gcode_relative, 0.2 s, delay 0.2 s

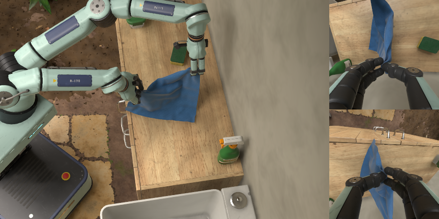R 426 503 975, 3 44 -90, -71 64 29, 0, tips 0 -6 173, 15 9 176, -15 8 176. L 575 697 1045, 14 -10 -99, -69 70 -17, 0, tips 0 6 173, 15 -10 176, -15 -10 176. Camera 1002 -119 2509, -25 36 -90, 81 59 1

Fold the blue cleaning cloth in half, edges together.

T1 G91 G1 X-23.0 Y22.8 Z15.9 A0.7 B1.0 C-0.1 S0.0
T2 G91 G1 X-15.9 Y15.1 Z28.9 A-2.3 B-3.2 C0.1 S0.0
